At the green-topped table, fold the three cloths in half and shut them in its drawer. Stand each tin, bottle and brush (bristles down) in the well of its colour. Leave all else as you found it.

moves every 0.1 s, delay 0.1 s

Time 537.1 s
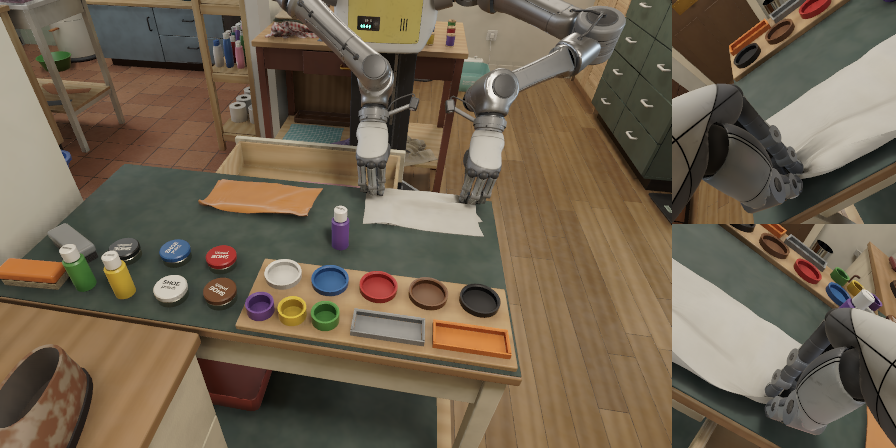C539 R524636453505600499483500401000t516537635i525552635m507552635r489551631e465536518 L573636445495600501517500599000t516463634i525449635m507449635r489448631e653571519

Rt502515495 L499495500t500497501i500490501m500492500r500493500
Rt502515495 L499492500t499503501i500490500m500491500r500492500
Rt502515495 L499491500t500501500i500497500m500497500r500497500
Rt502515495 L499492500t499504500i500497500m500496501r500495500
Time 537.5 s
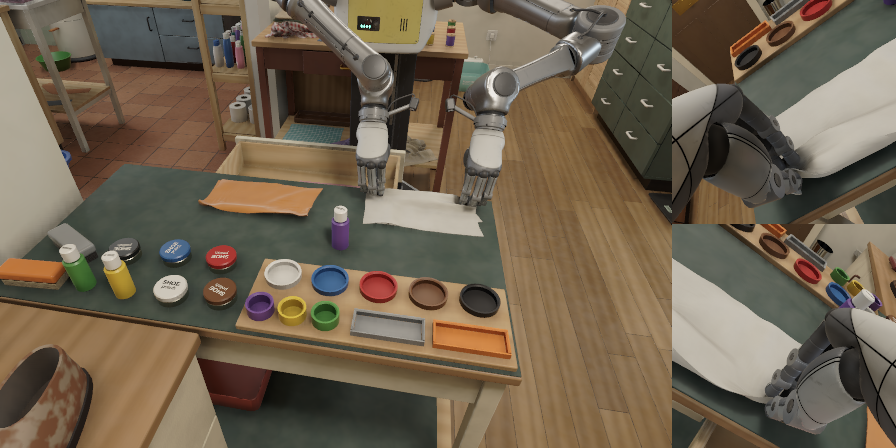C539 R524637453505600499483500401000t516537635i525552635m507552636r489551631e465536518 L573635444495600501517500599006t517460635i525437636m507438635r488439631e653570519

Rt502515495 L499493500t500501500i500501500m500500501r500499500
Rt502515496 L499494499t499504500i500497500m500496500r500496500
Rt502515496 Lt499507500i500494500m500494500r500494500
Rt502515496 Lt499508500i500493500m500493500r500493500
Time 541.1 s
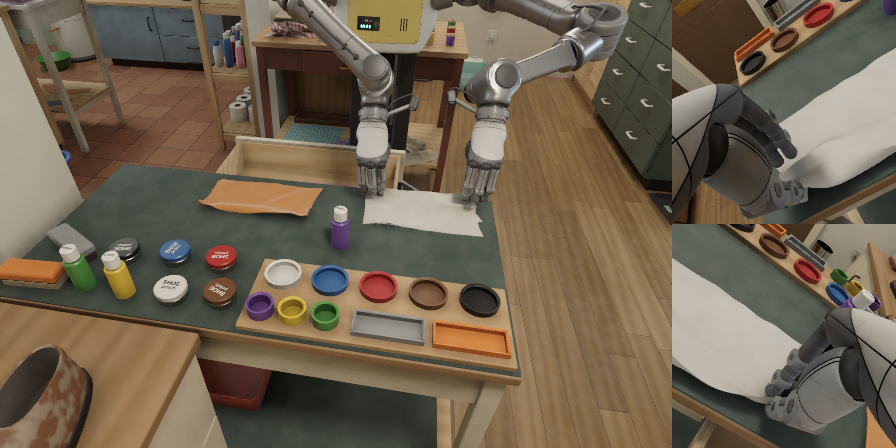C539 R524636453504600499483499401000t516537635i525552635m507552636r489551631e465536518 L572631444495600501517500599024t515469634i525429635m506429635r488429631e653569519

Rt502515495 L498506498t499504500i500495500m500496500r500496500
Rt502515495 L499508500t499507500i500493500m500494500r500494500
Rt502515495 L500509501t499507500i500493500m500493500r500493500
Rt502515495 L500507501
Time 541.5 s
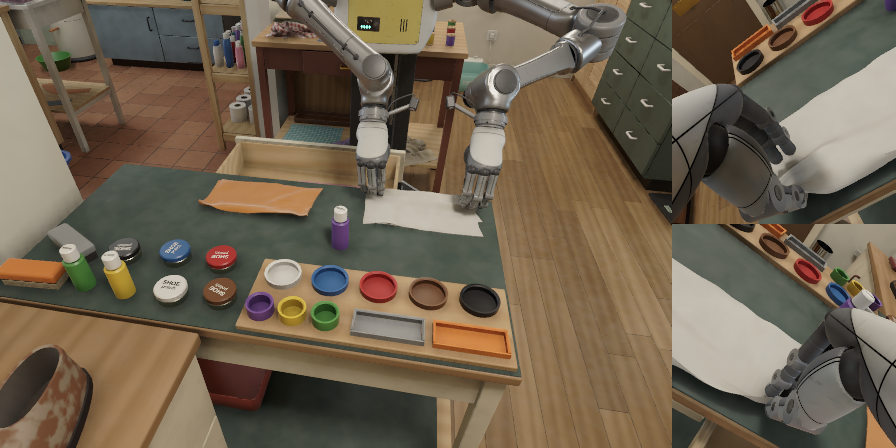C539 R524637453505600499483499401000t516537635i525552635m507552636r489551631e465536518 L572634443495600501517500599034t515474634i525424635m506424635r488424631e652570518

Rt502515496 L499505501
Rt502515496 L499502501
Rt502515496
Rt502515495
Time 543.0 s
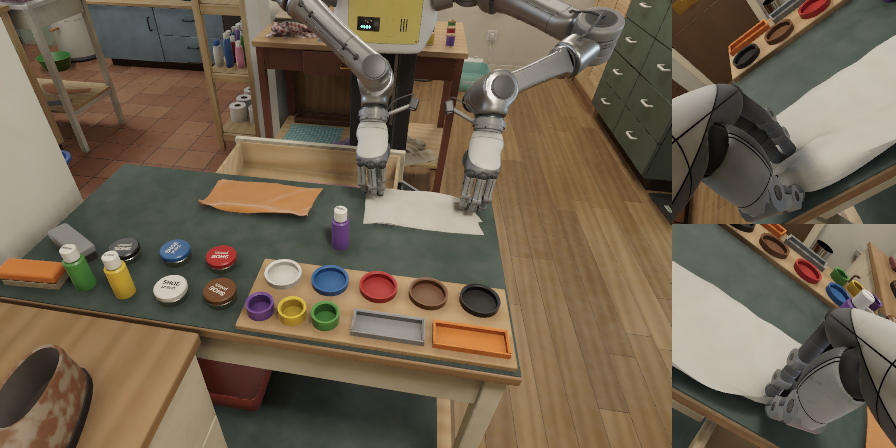C539 R524637453505600499483500401000t516537635i525552635m507552636r489551631e465536518 L572637444495600501517500599031t515472634i525425635m506424635r488427632e653572519

Rt502515495 L500499504t500497500i500504500r500506500
Rt502515496 L500499504t501495500i500506500m500506500r500506500
Rt502515496 L500499504t500497500
Rt502515495 L500499504t501497500i500505500m500505500r500506500
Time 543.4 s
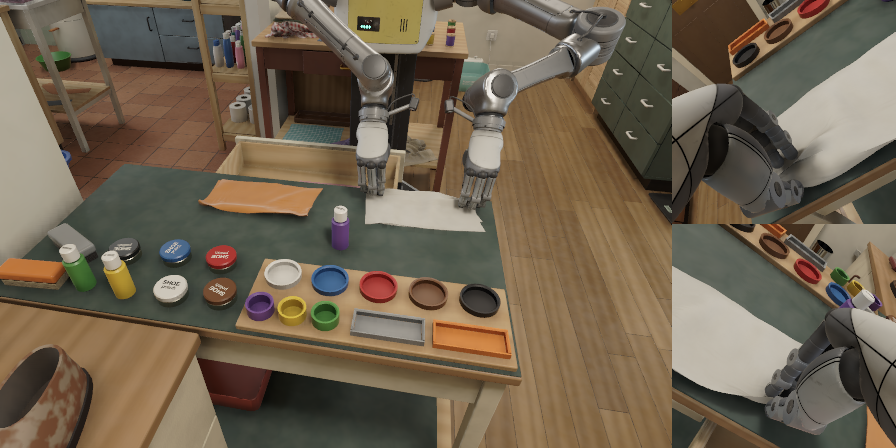C539 R524637453505600499483500401000t516537635i525552635m507552635r489551631e465536518 L572637446495600501517500599020t516468634i525431635m506431635r488434632e653572520

Rt502515495 L500499504t500497500i500505500m500505500r500506500
Rt502515495 Lt501496500i500505500m500505500r500506500
Rt502515496 Li500505500m500505500r500506500
Rt502515496 Lt501496500i500505500m500505500r500506500
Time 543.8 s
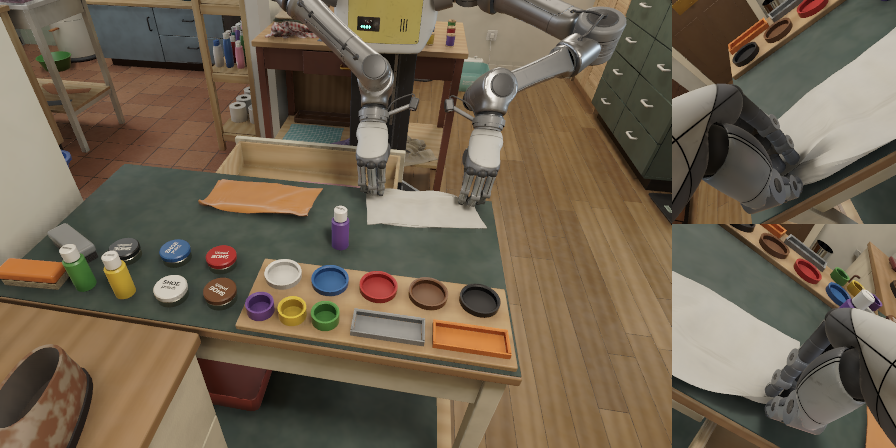C539 R524637453504600499483500401000t516537635i525552635m507552636r489551631e465536518 L573637447495600501517500599009t516463634i525438635m506438635r488442632e654572520

Rt502515495 Lt501496500i500505500m500505500
Rt502515495 L499498502i500506500m500505500
Rt502515495 Lt501495500i500506499m500506500
Rt502515495 Li499506498m500506499
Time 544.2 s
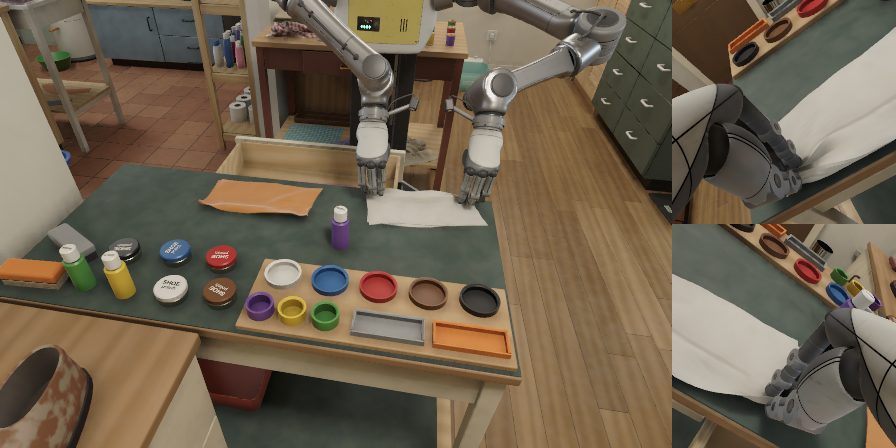C539 R524637453505600499483500401000t516537635i525552635m507552636r489551631e465536518 L573637447495600501517500599002t517461635i525443636m506443636r488448632e654572520

Rt502515496 Lt501496500i499503499m500504499
Rt502515496 Lt501492498i499505499m500504498
Rt502515495 Lt502487496i498507498m499505497
Rt502515495 Lt502484495i498509497m499506497
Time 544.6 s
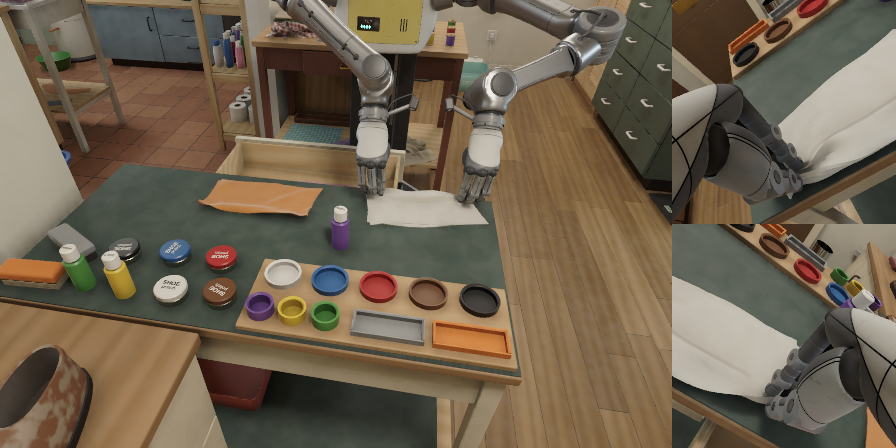C539 R524636453505600499483499401000t516537635i525552635m507552636r489551631e465536518 L573637447495600501517500599000t517461636i525446636m507445637r488448632e654571520

Rt502515495 Lt502484495
Rt502515496 Lt502484495i498508497
Rt502515496 Lt502484495m500506497
Rt502515495 Lt502483495
R500496501t502515495 L499497501t502483495
R500493501t502515495 L499494500t502483495
R499488501t502515496 L499489499t502483495
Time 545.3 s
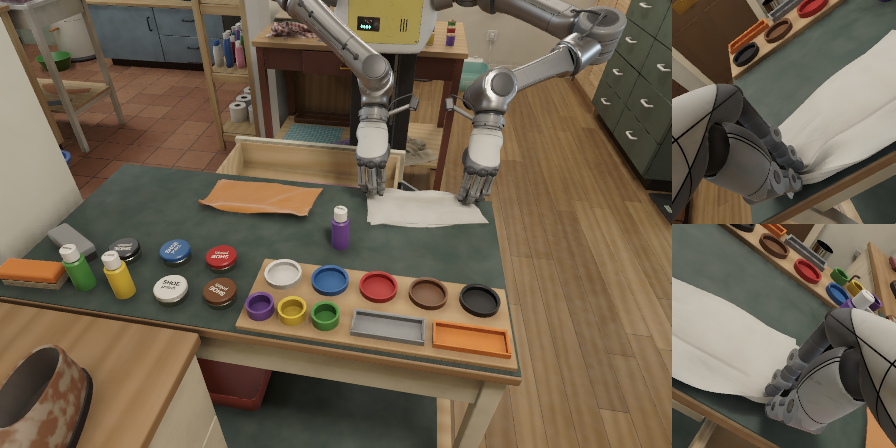C539 R524636453504600499483500401000t516537635i525552635m507552636r489551631e465536518 L573636447495600501517500599000t517461636i525447635m507446636r488448632e654571520

R499483501t502515496 L499484498t502483495i498508497
R499479500t502515495 L499480498t502484495
R499477499t502515495 L498479497t502484495
R498476498t502515495 L498479496t502484495i497508497m500506498
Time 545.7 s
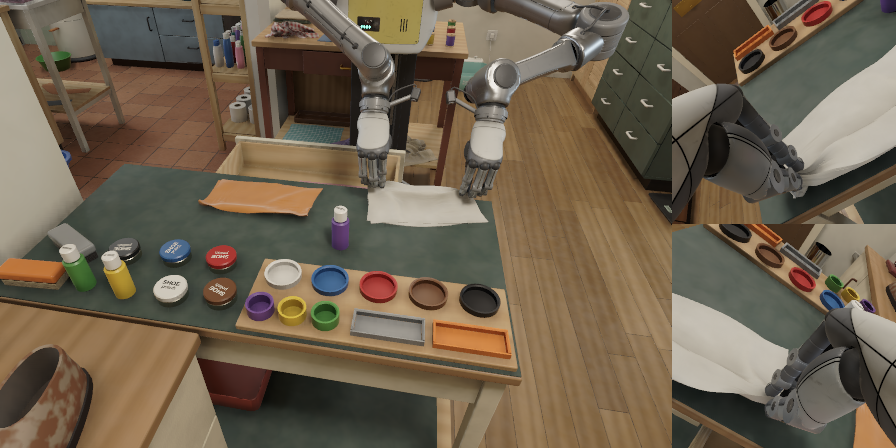C539 R524630453505600499483499401000t516537635i525552635m507552636r489551631e464532519 L573631446495600501517500599000t517460636i526447635m507446636r488448632e654568520

R498475498501500499500t502515496 L499478495500500501500t502484495
R499474498t502515496 L499478495t502483495e498486497
R499474498500500499500t502515496 L499478495500500501500t502483495
R498477500499500499500t502515495 L498480497t502483495m499507497
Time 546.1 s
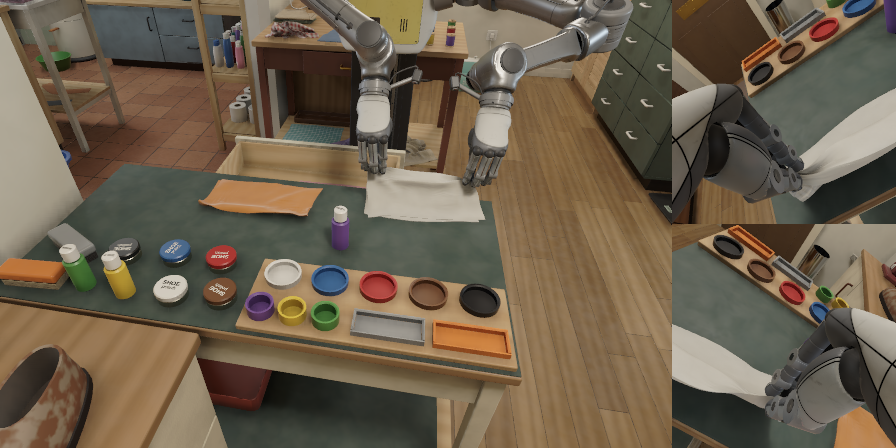C539 R524620451505600499483500401000t516537635i525552635m507552636r489551631e462527521 L572622443494600501517500599000t517460636i526447635m507446637r488448632e654563519

R497479501499500498500t502515495 L498482500500500501500t502483495
R495480505t502515495 L495483505t502483495
R492482509t502515495 L492484509t502483494
R489484513t502515496 L489486512500500501500t502483494
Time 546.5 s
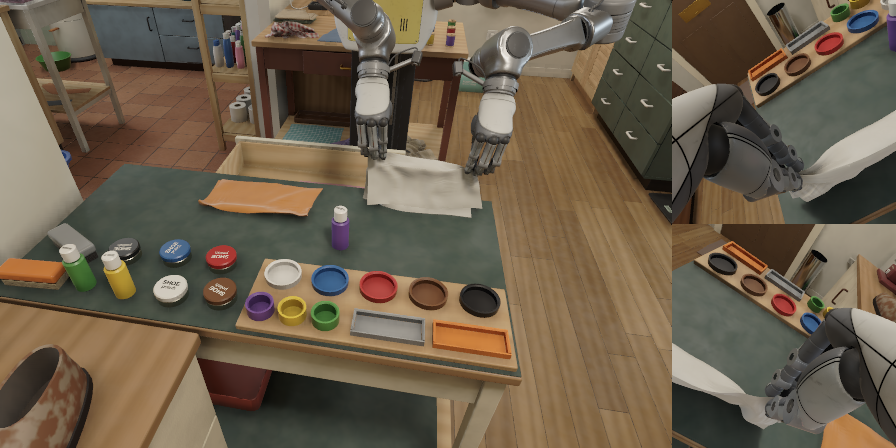C539 R523611451507600498483500401000t516537635i525552635m507552636r489551631e459522523 L571615443492600501517500599000t517460636i526447635m507446637r488448632e654559519

R488486515500500499500t502515496 L488489514t502483494
R488490513t502515495 L489492514t502482495
R490493511t502515495 L491494512t502482495
R494496507t502515495 L494496507t502482494
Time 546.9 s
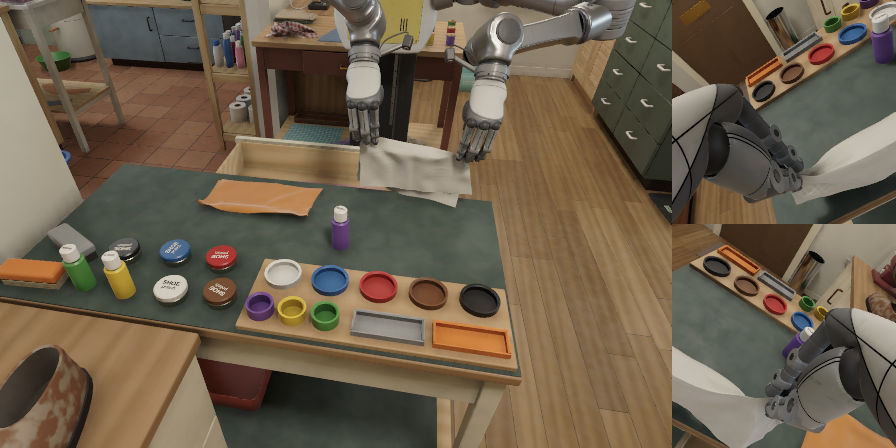C539 R519605457508600498483499401000t516537635i525552635m507552636r489551631e453517526 L567610448492600501517501599000t517460636i526448635m507446637r488448632e654558518

Rt502515496 Lt502482494
Rt502515496 Lt502482494
Rt502515495 Lt502482494
Rt502515495 Lt502482494
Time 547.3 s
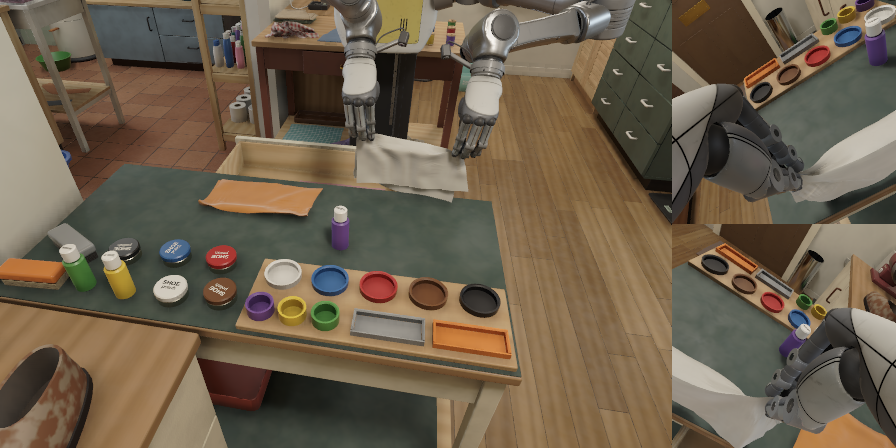C539 R517604458508600498483500401000t516537635i525552635m507552636r489551631e451516527 L566610450492600501517500599000t517460636i526447635m507446637r488448632e653557518

Rt502515495 Lt502482494
Rt502515496 Lt502482494
Rt502515496 Lt502482494
Rt502515495 Lt502482494
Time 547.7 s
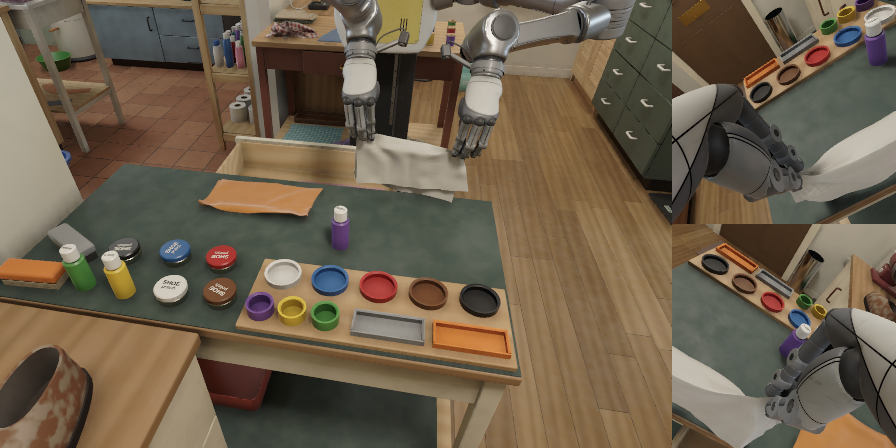C539 R517604458508600498483500401000t516537635i525552635m507552636r489551631e451516527 L566610450492600501517500599000t517460636i526447635m507446637r488448632e653557518

Rt502515495 Lt502482494
Rt502515495 Lt502482494
Rt502515496 Lt502482494
Rt502515496 Lt502482494
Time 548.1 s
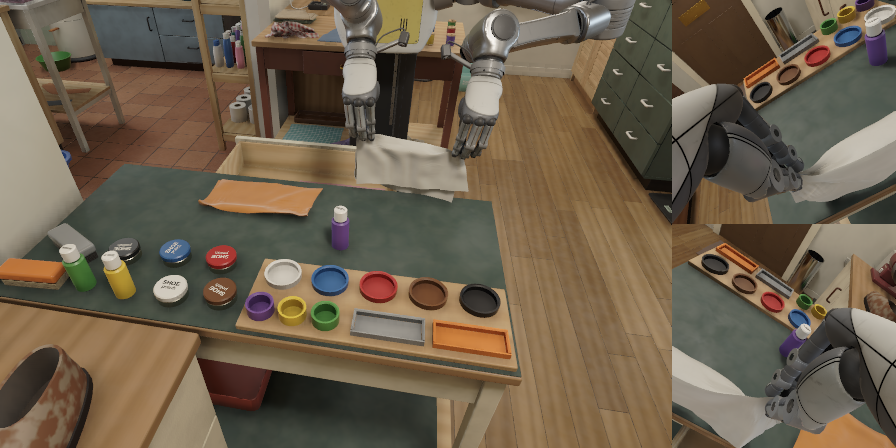C539 R517604458508600498483500401000t516537635i525552635m507552636r489551631e451516527 L566610449492600501517500599000t517460636i526447635m507446637r488448632e653557518

Rt502515495 Lt502482494
R500498500t502515495 L500498500t502482494
R501498495t502515495 L501496495t502482494
R503498489t502515496 L503493489t502482494
R505498484499500501500t502515496 L504491484499500500500t502482494
R506497480t502515495 L505490479498500499500t502482494
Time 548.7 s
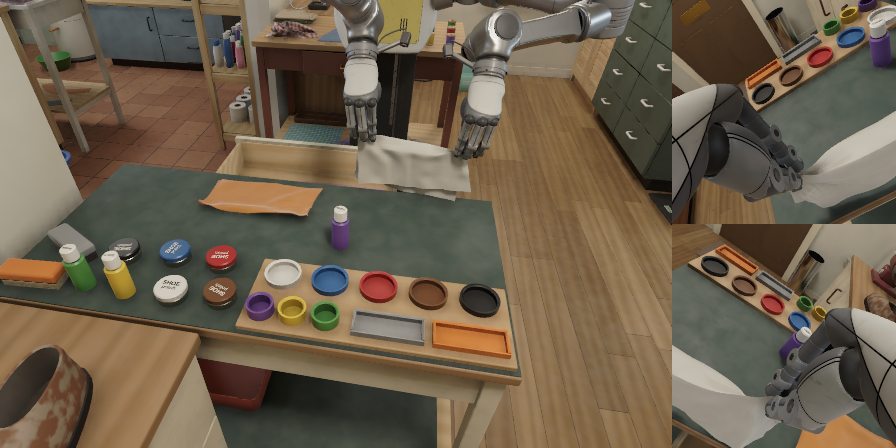C539 R518604455508600498483500401000t516537635i525552635m507552636r489551631e453517526 L566608447492600501517500599000t517460636i526447635m507446637r488448632e653557518

R506497476498500501500t502515495 L505490476498500499500t502482494e491494493
R503497474t502515495e516511492 L504491474498500500500t502482494
R501498473498500500500t502515496e515513491 L501493473498500500500t502482494
R500498472497500500500t502515496 L499496473497500500500t502482494
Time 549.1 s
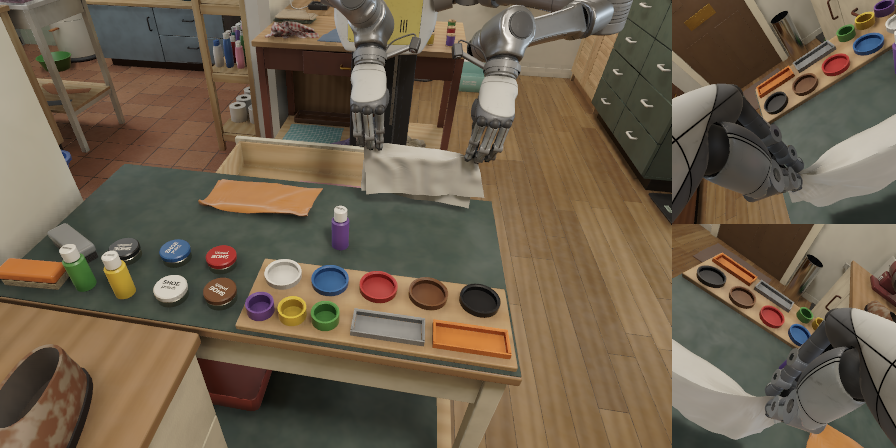C539 R520604445506600497483498401000t516537635i525552635m507552636r489551631e458521524 L569605436492600499517502599000t517460636i526447635m507446637r488448632e650554516

R497500473497500500500t502515495 L498498472t502482494
R497500472497500500500t502515495 L497499472498500500500t502482494
R496500472t502515495 L496499472498500500500t502482494
R496501472497500500500t502515496 L496500472497500500500t502482494
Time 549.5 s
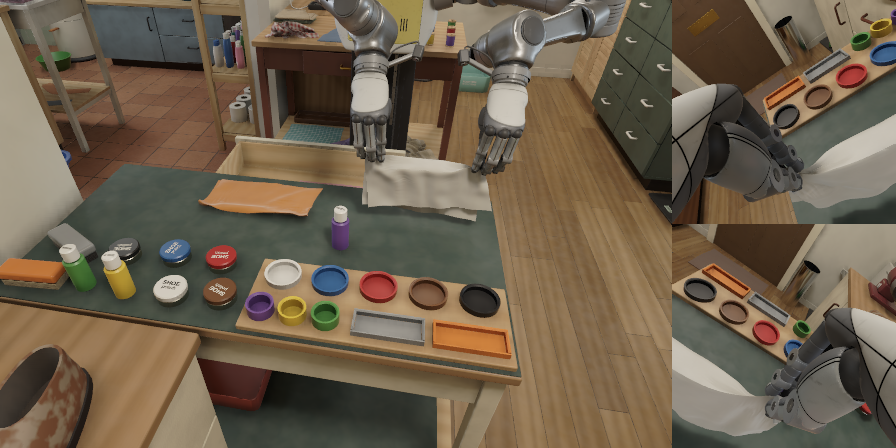C539 R520603434506600495483496402000t516537635i525552635m507552636r489551631e463526521 L569604425492600497517504598000t517460636i526447635m507446637r488448632e644555511

R495502471t502515496 L496500471497500500500t502482494
R495502472497500500500t502515495 L495500472497500500500t502482494
R495502474t502515495 L495500474t502482494
R496502478t502515495 L496501478498499500500t502482494
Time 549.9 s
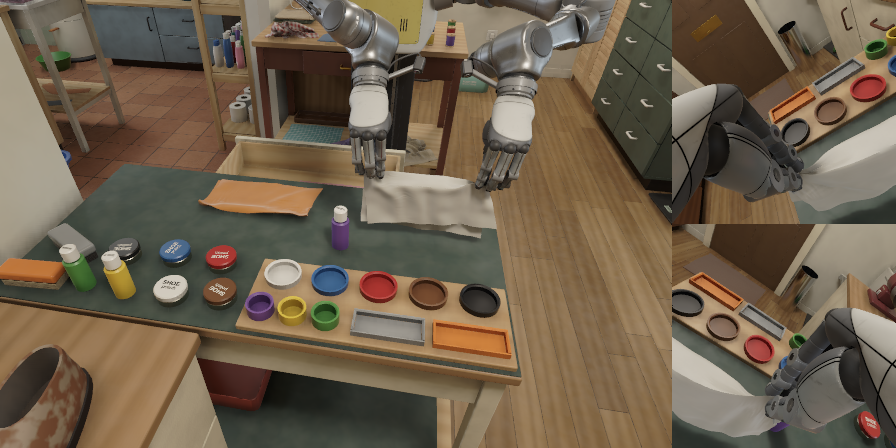C539 R519604419506600492483493402000t516537635i525552635m507552636r489551631e469535518 L567605411492600495517507598000t517460636i526447635m507446637r488448632e635557507

R496502483498501500500t502515496 L497501483498499500500t502482494
R497501490t502515496 L498500490t502482494
R498499497498500500500t502515495 L498499497t502482494
R499500503t502515495 L499499502t502482494
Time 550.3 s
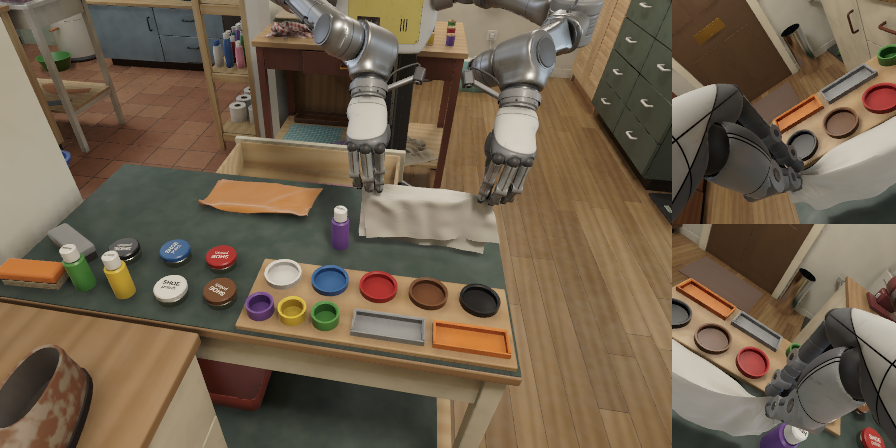C539 R518605411506599491483492402000t516537635i525552635m507552636r489551631e476542516 L566606403492599493517508598000t517460636i526447635m507446637r488448632e628558504

R500501508t502515495 L500501507t502482494
R501503512500500500500t502515496 L501503511t502482494
R502504516501500500500t502515496 L502505515t502482494e508500502
R502506519t502515495 L502507519501500500500t502482494e511501505
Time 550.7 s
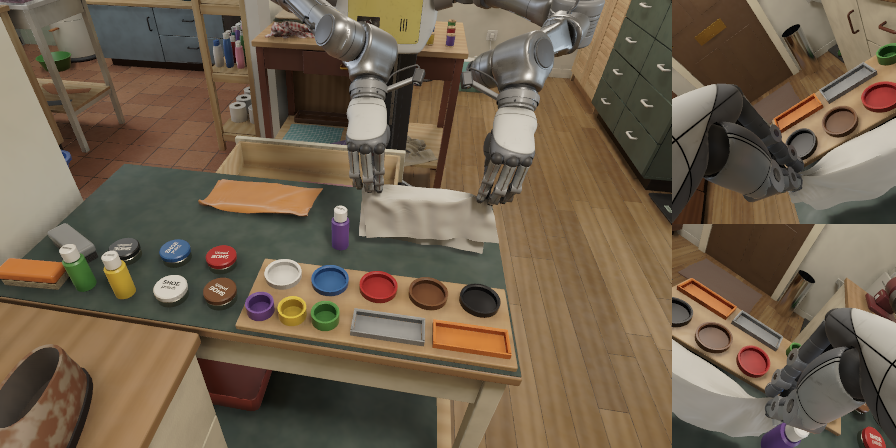C539 R518606413506599490483491402000t516537635i525552635m507552636r489551631e474541516 L566606405492599493517509598000t517460636i526447635m507446637r488448632e630559505

R502508522502500500500t502515495 L503508521502500500500t502482494
R502509522t502515495 L503510522t502482494
R503512522502500500500t502515496 L502511522502500500500t502482494
R502512521502500500500t502515496 L502512521502500499500t502482494
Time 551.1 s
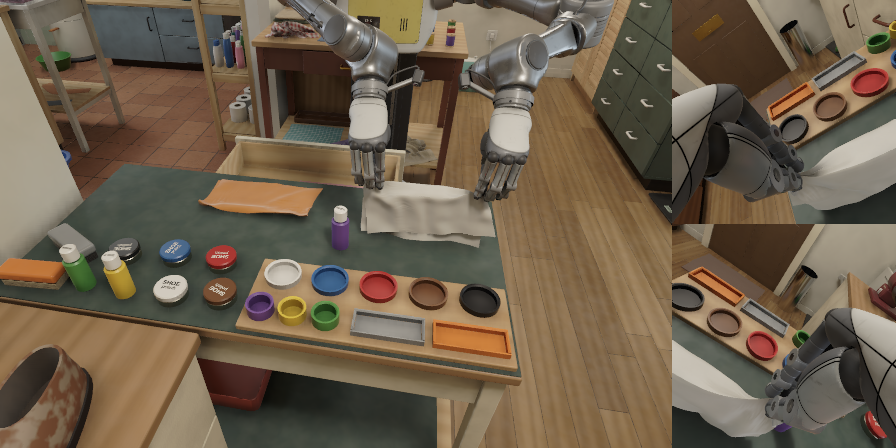C539 R519610421506600492483493402000t516537635i525552635m507552636r489551631e469537517 L568610413492599494517507598000t517460636i526447635m507446637r488448632e637559508

R503512521502500500500t502515495 L502512520502500499500t502482494
R502513520502500501500t502515495 L502514520502501498500t502482494
R502514520502500501500t502515495 L502514519t502482494
R502515519t502515495 L502515519501500499500t502482494
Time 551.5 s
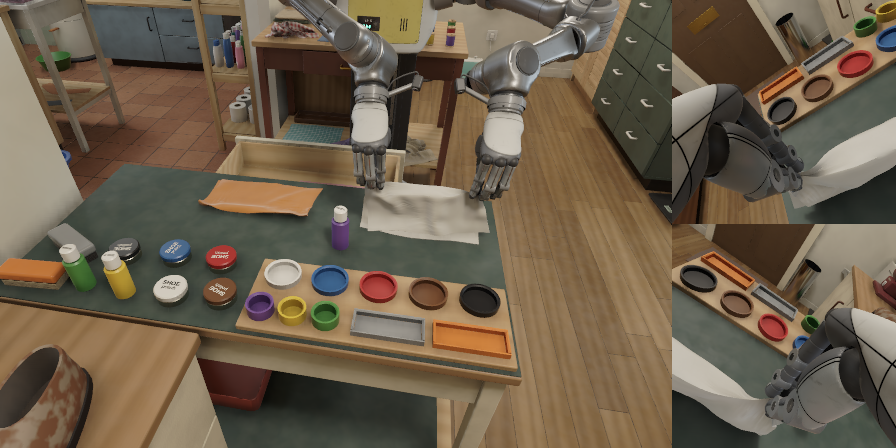C539 R520616429505600494483495402000t516537635i525552635m507552636r489551631e467535518 L569616421493600496517505598000t517460636i526447635m507446637r488448632e641562511

R502515519502500500500t502515495 L501515518t502482494
R502516518t502515496 L502516518502500500500t502482494
R502517517t502515496 L502517517t502482494e505507504
R502518516501500500500t502515496 L502518516t502482494e504507503
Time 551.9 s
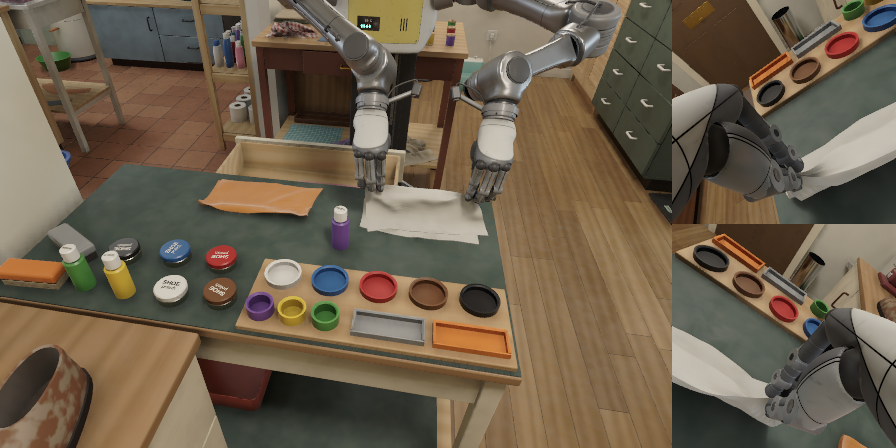C539 R522623437505600496483497402000t516537635i525552635m507552636r489551631e466535518 L570623428494600498517503599000t517460636i526447635m507446637r488448632e645566513

R502519516502500500500t502515495 L501519515501500499500t502482494
R501518514502500500500t502515495 L501518514502500499500t502482494
R501517512t502515495 L501517512t502482494
R501515510501500500500t502515495 L501515510501500500500t502482494
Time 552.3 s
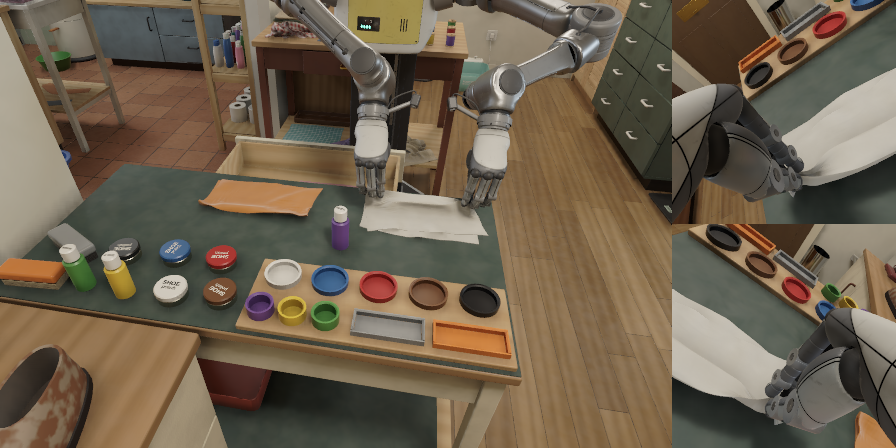C539 R523631443505600498483499402000t516537635i525552635m507552636r489551631e466537518 L571631434495600500517501599000t517460636i526447635m507446637r488448632e648569515

R500512508t502515495 L500512508t502482494
R499507505t502515496 L500507505t502482494
R499503503t502515496 L499502503t502482494
R499500502t502515496 Lt502482494
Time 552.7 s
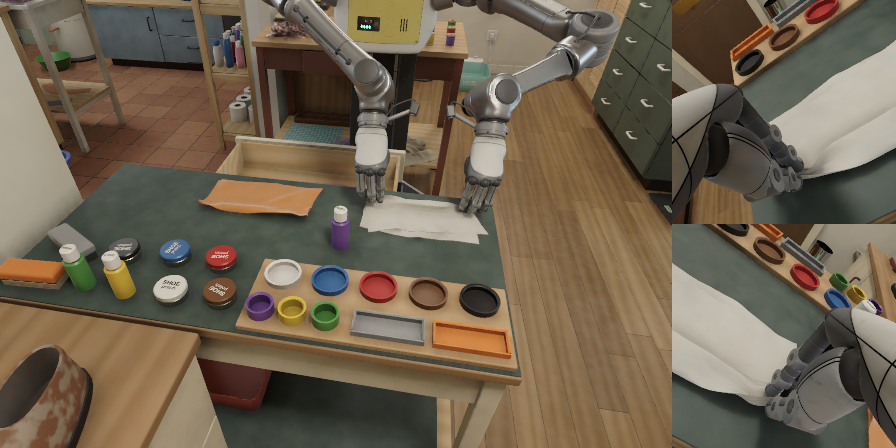C539 R523636446505600499483500402000t516537635i525552635m507552636r489551631e466540517 L571636437495600500517500599000t517460636i526447635m507446637r488448632e649572517

Rt502515495 Lt502482494
Rt502515495 Lt502482494
Rt502515495 L499500501499500500500t502484495i498507498m499505497
Rt502515495 L499500500498500500500t501490496i499501499m499500497r500496500
Rt502515496 L499500499496500501500t501493498i499497500m500499498
